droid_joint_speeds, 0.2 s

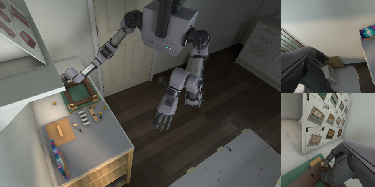R joints 6 32 56 -11 -66 98, 361 -677 58, 0 -8 -100, -13 -99 8, 8, tips 15 30 124, 22 63 126, 5 43 74, -11 40 66, -27 38 59. L joints 35 16 118 -162 115 -172, 520 209 436, 0 0 -100, -100 0 0, 96, tips 15 12 123, 26 -105 124, 5 -106 125, -16 -106 122, -40 -102 103. Torso joints 709. Base. Camera 1032 306 1142, -63 -26 -73, -46 88 8

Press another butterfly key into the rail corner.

[-0.27, 0.10, 0.72, 0.13, -0.33, -0.19, 0.91, -0.001, -0.005, 0.000, -0.002, 0.005, 0.000, 0.000, 0.000, 0.000, 0.000, 0.000, 0.000, 0.000, 0.000, 0.000, 0.00, 0.01, 0.00, 0.00, 0.00, 0.00, 0.00, 0.000, 0.000, 0.000, 0.000, 0.000, 0.000, 0.000, 0.000, 0.000, 0.000, 0.000, 0.000, 0.000, 0.000, 0.000, 0.001, 0.000, 0.000, 0.00]
